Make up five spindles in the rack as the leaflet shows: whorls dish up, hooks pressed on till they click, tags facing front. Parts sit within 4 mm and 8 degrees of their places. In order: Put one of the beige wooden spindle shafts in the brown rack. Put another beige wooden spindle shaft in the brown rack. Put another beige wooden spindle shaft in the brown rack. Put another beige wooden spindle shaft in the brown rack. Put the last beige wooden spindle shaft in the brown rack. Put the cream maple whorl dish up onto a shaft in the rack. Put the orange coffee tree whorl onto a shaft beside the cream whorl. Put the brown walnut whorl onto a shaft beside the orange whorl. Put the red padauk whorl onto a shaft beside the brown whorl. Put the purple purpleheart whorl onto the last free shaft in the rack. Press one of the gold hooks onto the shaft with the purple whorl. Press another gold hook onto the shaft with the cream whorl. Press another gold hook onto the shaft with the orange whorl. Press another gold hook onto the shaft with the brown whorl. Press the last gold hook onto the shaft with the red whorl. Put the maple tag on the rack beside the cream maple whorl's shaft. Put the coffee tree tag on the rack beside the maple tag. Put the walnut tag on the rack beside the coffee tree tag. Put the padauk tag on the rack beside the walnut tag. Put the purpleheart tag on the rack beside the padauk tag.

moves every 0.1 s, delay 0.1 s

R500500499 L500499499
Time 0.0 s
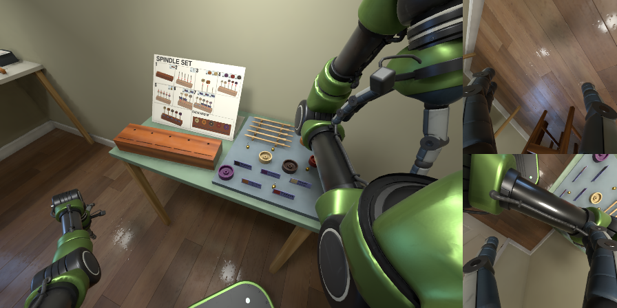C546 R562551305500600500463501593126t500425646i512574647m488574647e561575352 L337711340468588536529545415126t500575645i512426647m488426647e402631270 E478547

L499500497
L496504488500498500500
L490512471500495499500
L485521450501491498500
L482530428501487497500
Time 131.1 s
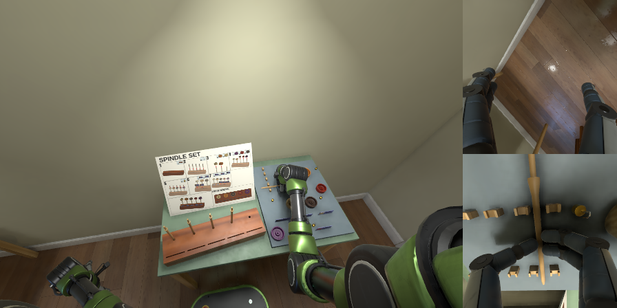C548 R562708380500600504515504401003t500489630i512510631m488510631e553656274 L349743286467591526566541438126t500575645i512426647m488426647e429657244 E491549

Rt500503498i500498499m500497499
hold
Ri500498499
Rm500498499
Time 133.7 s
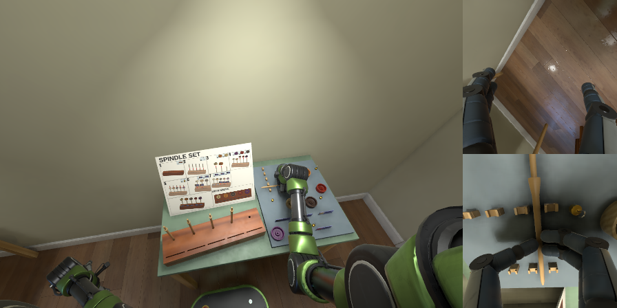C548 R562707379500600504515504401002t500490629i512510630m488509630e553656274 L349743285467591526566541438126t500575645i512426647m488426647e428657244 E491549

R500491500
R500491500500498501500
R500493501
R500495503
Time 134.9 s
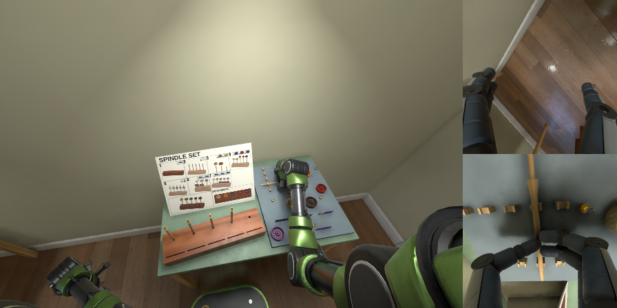C548 R561704383499600504518504402000t500491629i512508629m488507629e554655278 L349743285467591526566541438126t500575645i512426647m488426647e428657244 E491549

R500498499t500499501i500497502m500498502
Ri500502501m500500502
Rt500501499i500501500m500501500
Rt500504498i500498499m500499499
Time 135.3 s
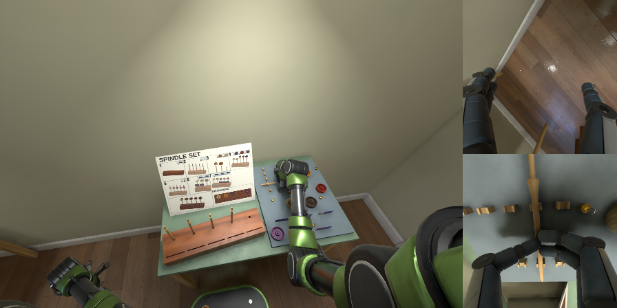C548 R561704383499600504518504402000t500491629i512507630m488505630e554655278 L349743286467591526566541438126t500575645i512426647m488426647e429657244 E491549

Ri500497499
hold
hold
R499495499501502500500t500503499m500499500
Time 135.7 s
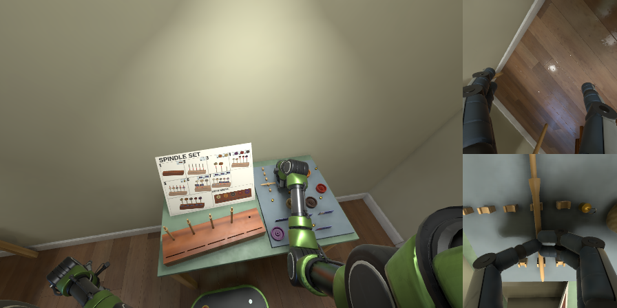C548 R561704383499600504518504402000t500493628i512505629m488505629e554655277 L349743285467591526566541438126t500575645i512426647m488426647e428657244 E491549

R498492499502503500500
R498490499
R499492499i500499500
R500495499m500498499
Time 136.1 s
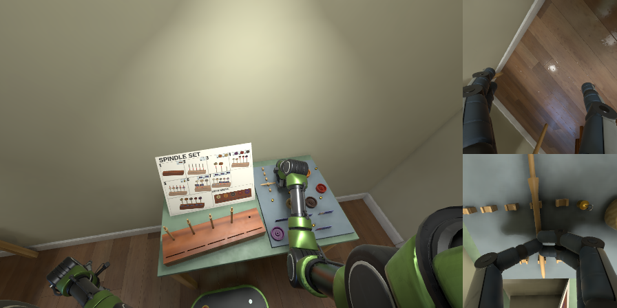C548 R561702383499600505515505401000t500495628i512505629m488505630e553655277 L349743285467591526566541438126t500575645i512426647m488426647e428657244 E491549

R500498499
Rt500502499
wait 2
Rt500501501i500500501m500499501
Rt500491509i500506506m500506506
Rt500466520i500533519m500529519
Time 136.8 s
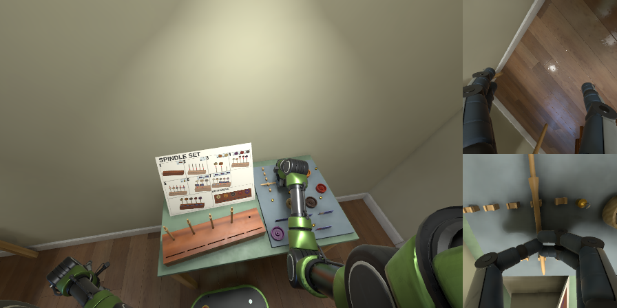C548 R560701383499600505515505401000t500495629i512505630m488504630e553655277 L349743285467591526566541438126t500575645i512426647m488426647e428657244 E491549

Rt500446518i500555518m500552518
Rt500444508i500553510m500551512
Ri500540498m500537500
Rm500520497
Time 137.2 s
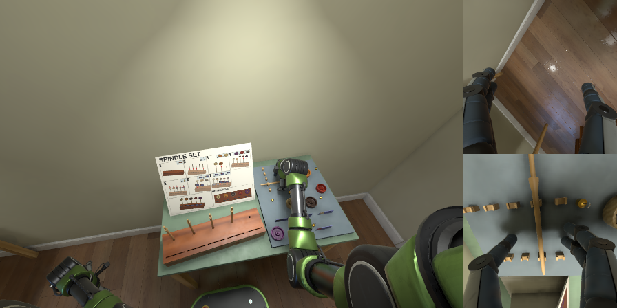C548 R560701383499600505515505401089t500446650i512554650m488550651e553655277 L349743285467591526566541438126t500575645i512426647m488426647e428657244 E491549

Rt500491497m500514496
hold
Rt500503499i500494500m500497499
R500499499t500511499i500488500m500489499
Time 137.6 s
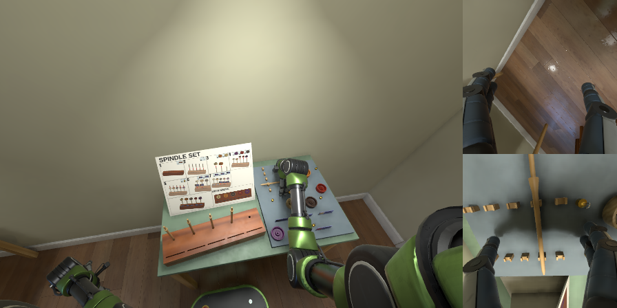C548 R560701383499600505515505401126t500426646i512573646m488572647e553655277 L349743285467591526566541438126t500575645i512426647m488426647e428657244 E491549

Rt500512500i500488500m500489500
Rt500511500i500489500m500490500
R500499500t500512500i500489500m500489500
Rt500511500i500489500m500489500
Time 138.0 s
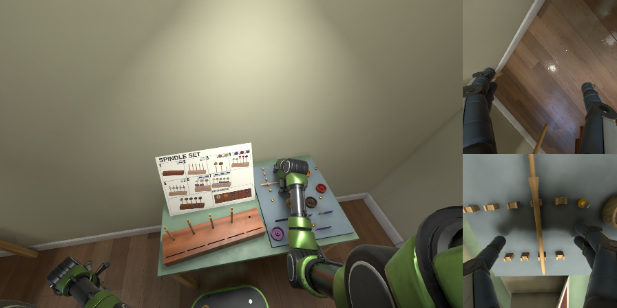C548 R560701383499600505515505401104t500439646i512560647m488560647e553655277 L349743285467591526566541438126t500575645i512426647m488426647e428657244 E491549

Rt500511500i500489500m500489500
Rt500511500i500489500m500489500
Rt500511500i500488500m500489500
Rt500511500i500488500m500489500
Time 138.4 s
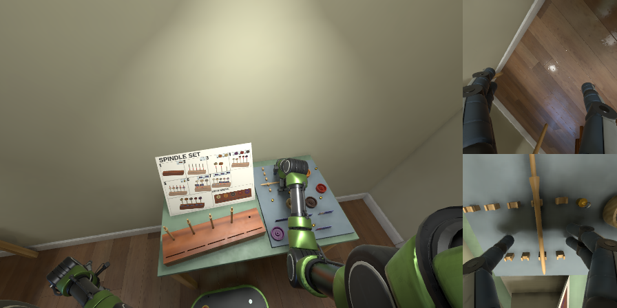C548 R560701383499600505515505401077t500452646i512546647m488546647e553655277 L349743285467591526566541438126t500575645i512426647m488426647e428657244 E491549

Rt500512500i500488500m500488500
R500500499t500512500i500488500m500488500
R500502499t500512500i500488500m500488500
R500503499t500513500i500487500m500487500
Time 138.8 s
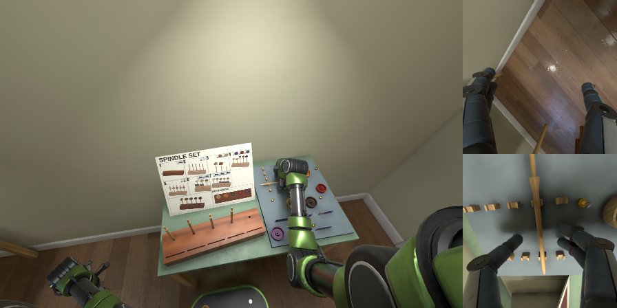C548 R560701383499600505515505401049t500467646i512532647m488533647e553655277 L349743285467591526566541438126t500575645i512426647m488426647e428657244 E491549

R501504499t500506500i500495500m500494500
R501503499t500505499i500496499m500496499
R501503499t500505500i500495500m500495500
R500502499t500504499i500496499m500496499
